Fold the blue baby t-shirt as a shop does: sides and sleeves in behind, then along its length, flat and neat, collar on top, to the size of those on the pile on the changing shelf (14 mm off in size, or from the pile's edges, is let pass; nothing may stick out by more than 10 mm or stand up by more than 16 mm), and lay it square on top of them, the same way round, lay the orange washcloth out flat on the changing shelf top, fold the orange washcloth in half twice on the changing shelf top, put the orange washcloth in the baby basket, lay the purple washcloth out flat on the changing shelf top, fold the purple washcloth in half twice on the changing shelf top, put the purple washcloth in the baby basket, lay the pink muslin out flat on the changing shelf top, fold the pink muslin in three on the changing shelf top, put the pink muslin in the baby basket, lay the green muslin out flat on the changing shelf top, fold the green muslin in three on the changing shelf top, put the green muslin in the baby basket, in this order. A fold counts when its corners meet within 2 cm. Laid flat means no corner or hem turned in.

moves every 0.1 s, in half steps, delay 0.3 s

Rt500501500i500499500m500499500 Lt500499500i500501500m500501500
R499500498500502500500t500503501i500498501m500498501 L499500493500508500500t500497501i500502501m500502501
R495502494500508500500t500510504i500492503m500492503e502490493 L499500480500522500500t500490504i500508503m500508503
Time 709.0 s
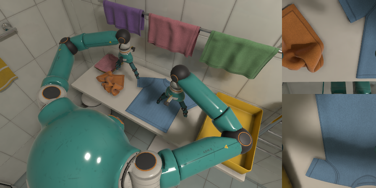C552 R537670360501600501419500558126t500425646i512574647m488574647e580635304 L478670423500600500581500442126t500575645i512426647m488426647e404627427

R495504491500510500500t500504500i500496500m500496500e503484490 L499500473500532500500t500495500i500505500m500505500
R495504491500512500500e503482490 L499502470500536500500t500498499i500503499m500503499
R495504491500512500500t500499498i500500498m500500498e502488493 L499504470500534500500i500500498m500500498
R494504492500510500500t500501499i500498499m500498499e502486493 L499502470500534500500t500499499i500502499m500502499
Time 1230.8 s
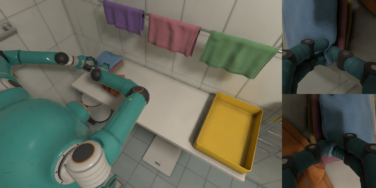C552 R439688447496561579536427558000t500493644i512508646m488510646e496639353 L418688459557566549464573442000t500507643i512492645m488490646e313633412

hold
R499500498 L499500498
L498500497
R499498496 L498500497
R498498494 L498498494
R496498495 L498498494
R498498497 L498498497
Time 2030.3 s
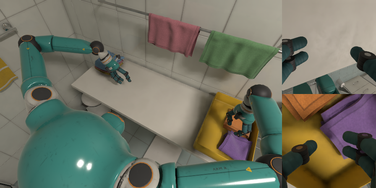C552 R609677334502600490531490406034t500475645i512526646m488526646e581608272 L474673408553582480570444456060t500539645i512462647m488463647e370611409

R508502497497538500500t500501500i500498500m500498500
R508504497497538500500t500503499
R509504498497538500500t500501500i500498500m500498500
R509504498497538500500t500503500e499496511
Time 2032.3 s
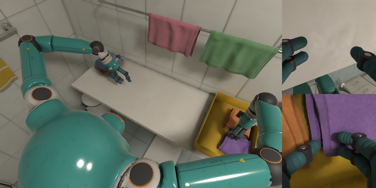C552 R614689332490599488436484425023t500480645i512520646m488520646e582614278 L474673408553582480570444456060t500539645i512462647m488463647e370611409

R500506500
R500504500
hold
Rm500500501
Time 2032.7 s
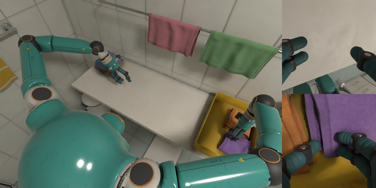C552 R614691332490599488436484425023t500480645i512520646m488520646e582615278 L474673408553582480570444456060t500539645i512462647m488463647e370611409

hold
Rt500501500i500498500m500498500
R499500498t500504499m500497499
R499500498502500499500t500509497i500495499m500494498
R499500498t500511496i500493498m500492498
R498498497t500509497i500493498m500493498
Ri500494499m500495499
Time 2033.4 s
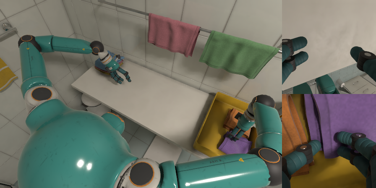C552 R614692332490599488436484425021t500481645i512519646m488518646e582615278 L474673408553582480570444456060t500539645i512462647m488463647e370611409

R499500498t500504499i500496499m500496499
R498500497i500497500
R498500497502500499500t500503500i500497500m500497500
R498498497
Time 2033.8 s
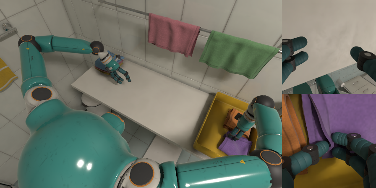C552 R613691332491599488436485425001t500492642i512511644m488511644e582615277 L474673408553582480570444456060t500539645i512462647m488463647e370611409

Rt500503500i500497499m500497500
R498500497i500496499m500496499
R498500497t500504499
R498500497503500498500i500496499m500496499
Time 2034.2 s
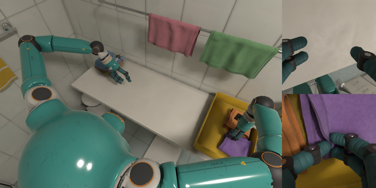C552 R613691331491599489436486424000t500494642i512509645m488509644e582614275 L474673408553582480570444456060t500539645i512462647m488463647e370611409

R499498498505500496500i500495499m500496499
R498498497505500496500t500505498
R498500497505500496500i500495498m500495498
R499500498505500496500
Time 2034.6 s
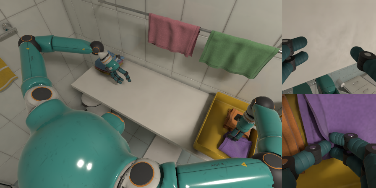C552 R613691330493599491436488424000t500494643i512509645m488508645e582614273 L474673408553582480570444456060t500539645i512462647m488463647e370611409

R499500498505500496500i500495498
R499500498503500498500
hold
hold
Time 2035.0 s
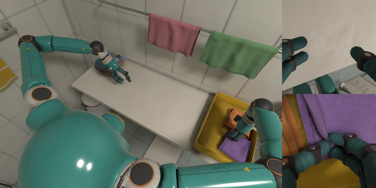C552 R612691330495600494436492424000t500494643i512508645m488507645e582613270 L474673408553582480570444456060t500539645i512462647m488463647e370611409

R500494500
R502490499
R503490500
R503494500
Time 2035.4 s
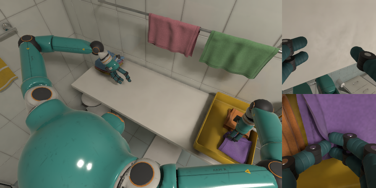C552 R612691330496600495436494424000t500494643i512508645m488507645e582612269 L474673408553582480570444456060t500539645i512462647m488463647e370611409

R503496500
R506498501
R508500501
R510500500
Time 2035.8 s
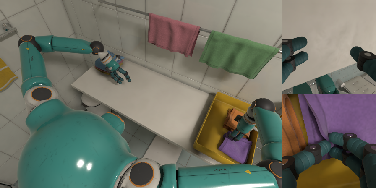C552 R613689330496600495435494424000t500494643i512508645m488507645e582612269 L474673408553582480570444456060t500539645i512462647m488463647e370611409

R510500500
R508500501
R508500501
R508500501
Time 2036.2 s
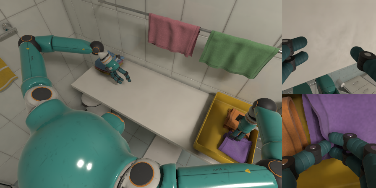C552 R614689330496600495436494424000t500494643i512508645m488507645e582612270 L474673408553582480570444456060t500539645i512462647m488463647e370611409

R507500502
R504502502
R502502503
R501504502
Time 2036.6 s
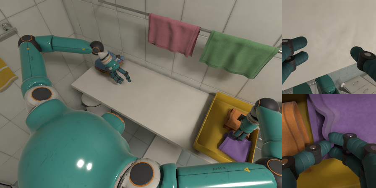C552 R616689330496600495436494424000t500494643i512508645m488507645e582613271 L474673408553582480570444456060t500539645i512462647m488463647e370611409

R500506503
R498508501
R498506501
hold
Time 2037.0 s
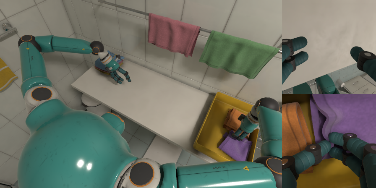C552 R617689331496600495436494424000t500494643i512508645m488507645e582613272 L474673408553582480570444456060t500539645i512462647m488463647e370611409

hold
hold
R501500502m500496499
R504500505t500499500i500501500m500501500
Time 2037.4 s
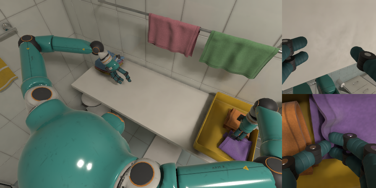C552 R616690331496600495436494424000t500494643i512508645m488507645e582614272 L474673408553582480570444456060t500539645i512462647m488463647e370611409

R504500505t500492502i500505501m500506501
R504500505t500491502i500506501m500507501
R505498506t500488502i500509501m500510501
R506498508t500494501i500505501m500505501
R506498508t500494500i500506500m500505500
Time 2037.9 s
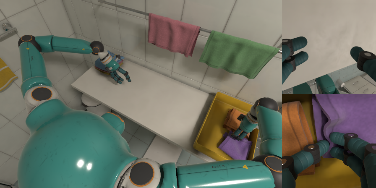C552 R617690332496600495435494424003t500490644i512511646m488510646e582614273 L474673408553582480570444456060t500539645i512462647m488463647e370611409

R506498508t500496500i500505500m500504500
R506496508m500504500
R506490508t500497500i500503500m500504500
R503472508
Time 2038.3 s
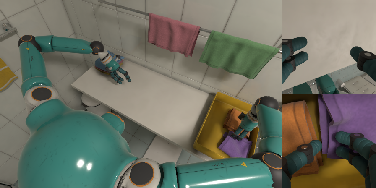C552 R618690333496600495436494424022t500480645i512519647m488518646e582615275 L474673408553582480570444456060t500539645i512462647m488463647e370611409

R501452504t500498500i500502500m500502500
R501444502e496470498
R500450503500498500500t500498500i500502500m500502500
R498468504500484500500
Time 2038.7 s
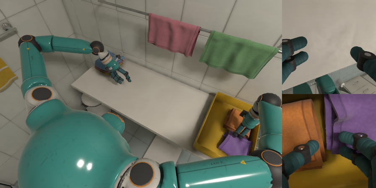C552 R619684335496600495435494424028t500477645i512522647m488522646e582613276 L474673408553582480570444456060t500539645i512462647m488463647e370611409

R497488502500470500500t500498500i500502500m500502500
R494498502500462500500
R494500502500462500500t500498500i500502500m500502500
R492500503499462498500t500499500m500501500
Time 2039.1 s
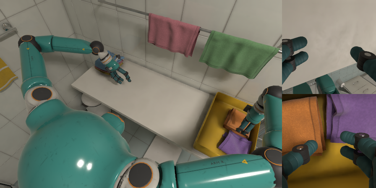C552 R619677335497600495444494417032t500475645i512524647m488524646e581609276 L474673408553582480570444456060t500539645i512462647m488463647e370611409

R490500503499462498500t500498500i500502500m500502500
R488500504500462500500t500499500i500501500m500501500
R488500504500462500500t500499500i500501500m500502500
R488500504500462500500t500499500i500501500m500501500
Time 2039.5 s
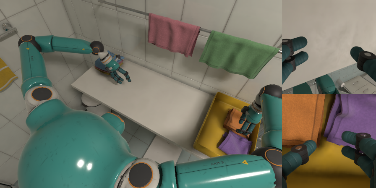C552 R617677336499600493470493405035t500473645i512526647m488526646e581609276 L474673408553582480570444456060t500539645i512462647m488463647e370611409

R488500504500462500500t500498500i500502500m500502500
R487500506500462500500m500501500
R485500507500462500500t500498500i500502500m500502500
R487498506500462500500m500501500
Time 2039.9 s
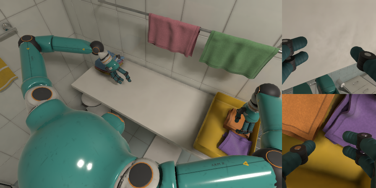C552 R615677337500600493495493400038t500472645i512527647m488527647e581609276 L474673408553582480570444456060t500539645i512462647m488463647e370611409

R487500506500462500500i500502500m500502500
R485500504500462500500t500499500i500501500m500501500
R484500505500462500500t500498500i500502500m500502500
R487500506500464500500i500501500e498492497
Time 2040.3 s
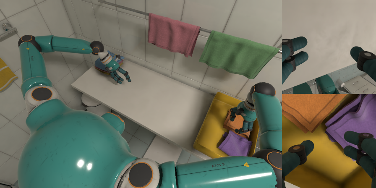C552 R612677338502600493526493404042t500470645i512529647m488529647e581609275 L474673408553582480570444456060t500539645i512462647m488463647e370611409

R487500506500462500500t500498500i500502500m500502500
R487498506500462500500
R487500506500462500500i500502500
R487500506502462499500t500499500m500501500
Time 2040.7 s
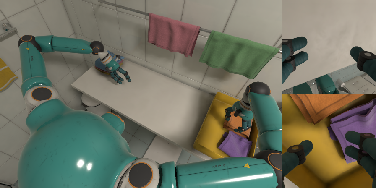C552 R609677339504600494549493413045t500468645i512530647m488530647e581608274 L474673408553582480570444456060t500539645i512462647m488463647e370611409

R488500504500462500500t500498500i500502500m500502500
R490500503500464500500i500501500
R490500503500464500500t500498500i500502500m500502500
R490500503499462498500i500501500
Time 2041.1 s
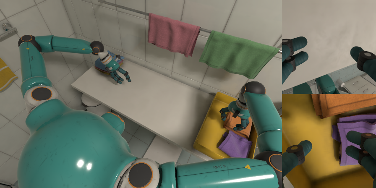C552 R606677340506600495572493431047t500467645i512532647m488532647e581608273 L474673408553582480570444456060t500539645i512462647m488463647e370611409

R491500505497462500500i500502500m500502500
R491502505494462499500t500499500i500501500m500501500
R491502505494462499500t500498500i500502500m500502500
R491500505496462498500i500501500m500501500
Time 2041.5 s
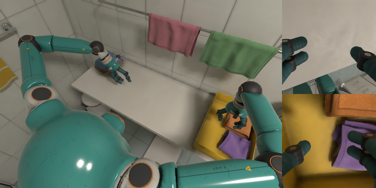C552 R604677341507600496588492454051t500465645i512533647m488533647e581608273 L474673408553582480570444456060t500539645i512462647m488463647e370611409

R491500502496464498500i500502500m500502500
R491500502496464498500
R492502503496462498500t500499500e499494506
R491502505496462498500i500501500m500501500
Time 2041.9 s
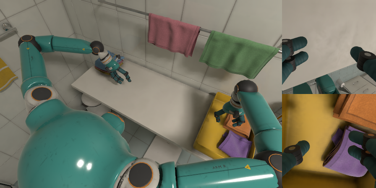C552 R603677342509599495598490481054t500464645i512535647m488535646e581608274 L474673408553582480570444456060t500539645i512462647m488463647e370611409

R491500505496462501500t500498500i500502500m500502500
R492498503497462500500
R492502503496464498500t500498500
R492502503496464498500i500501500m500501500
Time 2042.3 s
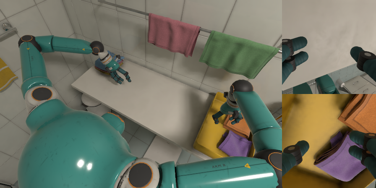C552 R601677343512599494599489509056t500463645i512536647m488536646e581608274 L474673408553582480570444456060t500539645i512462647m488463647e370612409

R492502503496462498500t500498500i500502500m500502500
R494502502496462498500
R491502502494462499500
R491500502494462499500i500501500
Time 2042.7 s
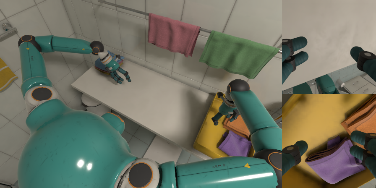C552 R599677344514599495591489540060t500461645i512538647m488538646e581608274 L474673408553582480570444456060t500539645i512462647m488463647e370611409

R492502503496462498500t500498500i500502500m500502500
R494502502496464498500
R494502502496464498500
R494500502497462500500e499494498
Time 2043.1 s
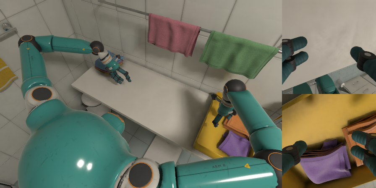C552 R598677344516599495578490561062t500460645i512539647m488539646e581608275 L474673408553582480570444456060t500539645i512462647m488463647e370611409

R494502502497464500500
R496500501497478500500
hold
hold
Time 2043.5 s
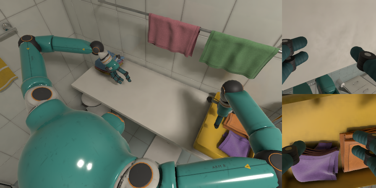C552 R596678345518598497558492581065t500458645i512540647m488540646e581608274 L474673408553582480570444456060t500539645i512462647m488463647e370611409

hold
R509500495503516498500
R518500491507530492500
R522502485508534491500
R520502487508534491500t500501500i500499500m500499500
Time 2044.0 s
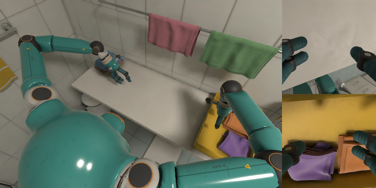C552 R596678345518598497554493584065t500458645i512540647m488540646e581608274 L474673408553582480570444456060t500539645i512462647m488463647e370611409

R518502488508536491500
R517500489508536491500
R517500489508534491500
R517502489507534492500
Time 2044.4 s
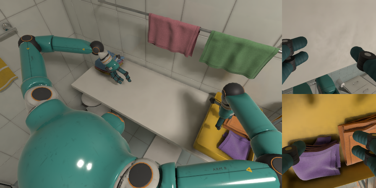C552 R601678342524597497573484567064t500459645i512540647m488540646e581608271 L474673408553582480570444456060t500539645i512462647m488463647e370611409

R515504490507534492500t500504500i500497500m500497500
R514502492508536491500t500501500i500499500m500499500
R514502492508536491500t500504500i500497500m500497500
R514502492509534493500t500500501i500499500m500499500
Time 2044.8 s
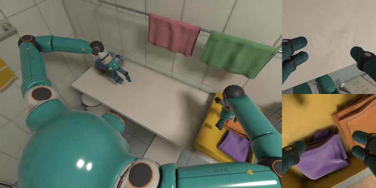C552 R604678340530595496586475545063t500459645i512540647m488540646e581608270 L474673408553582480570444456060t500539645i512462647m488463647e370611409

R514502492508534491500e500496503
R512502493507534492500t500499500
R511504494507534492500
R512504493508534491500t500501499i500499500m500499500
